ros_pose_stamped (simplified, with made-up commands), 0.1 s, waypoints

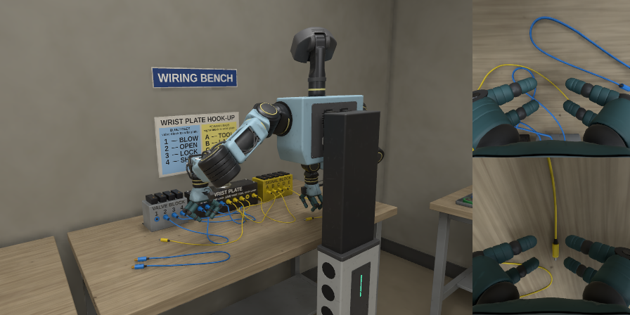R 204 -158 42, -1 -8 -100, -97 23 -1, 34, tips 19 -25 110, 19 25 110, -19 26 110, -19 -26 110. L 244 388 115, -8 0 -100, 3 100 0, 34, tips 19 25 110, 19 -25 110, -19 -25 109, -19 25 109. Base. Camera -771 914 574, 82 -55 -19, -56 -83 -3
right_pose: {position: {x: 0.2039, y: -0.1582, z: 0.0418}, orientation: {x: 0.618, y: -0.785, z: 0.030, w: 0.030}}
right_gripper: {position: 0.0345}
right_thumb: {thumb_x: 0.0186, thumb_y: -0.0254, thumb_z: 0.1096}
right_index: {index_x: 0.0186, index_y: 0.0253, index_z: 0.1096}
right_middle: {middle_x: -0.0186, middle_y: 0.0257, middle_z: 0.1099}
right_ring: {ring_x: -0.0186, ring_y: -0.0255, ring_z: 0.1098}
left_pose: {position: {x: 0.2444, y: 0.3880, z: 0.1145}, orientation: {x: -0.014, y: -0.999, z: 0.001, w: 0.040}}
left_gripper: {position: 0.0345}
left_thumb: {thumb_x: 0.0186, thumb_y: 0.0252, thumb_z: 0.1095}
left_index: {index_x: 0.0186, index_y: -0.0254, index_z: 0.1098}
left_middle: {middle_x: -0.0186, middle_y: -0.0252, middle_z: 0.1095}
left_ring: {ring_x: -0.0186, ring_y: 0.0252, ring_z: 0.1094}
base: {forward: 0.0000, left: 0.0000, turn_left: 0.000}

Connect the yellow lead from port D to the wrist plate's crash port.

right_pose: {position: {x: 0.1961, y: -0.1555, z: 0.0173}, orientation: {x: 0.623, y: -0.781, z: 0.027, w: 0.030}}
right_gripper: {position: 0.0346}
right_thumb: {thumb_x: 0.0186, thumb_y: -0.0251, thumb_z: 0.1094}
right_index: {index_x: 0.0186, index_y: 0.0244, index_z: 0.1095}
right_middle: {middle_x: -0.0186, middle_y: 0.0256, middle_z: 0.1098}
right_ring: {ring_x: -0.0186, ring_y: -0.0267, ring_z: 0.1096}
left_pose: {position: {x: 0.2448, y: 0.3878, z: 0.1144}, orientation: {x: -0.014, y: -0.999, z: -0.002, w: 0.037}}
left_gripper: {position: 0.0348}
left_thumb: {thumb_x: 0.0186, thumb_y: 0.0261, thumb_z: 0.1098}
left_index: {index_x: 0.0186, index_y: -0.0259, index_z: 0.1098}
left_middle: {middle_x: -0.0186, middle_y: -0.0264, middle_z: 0.1099}
left_ring: {ring_x: -0.0186, ring_y: 0.0263, ring_z: 0.1097}
base: {forward: 0.0000, left: -0.0001, turn_left: 0.000}
